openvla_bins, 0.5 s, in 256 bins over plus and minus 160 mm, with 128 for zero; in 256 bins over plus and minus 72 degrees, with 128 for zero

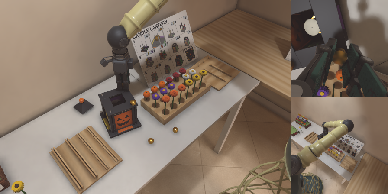R -98 -63 1014, 1 69 72, 11 -72 69, 21. Base. Camera 878, 0 -69 -73

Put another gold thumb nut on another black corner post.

128 129 129 129 128 128 27 128 128 128
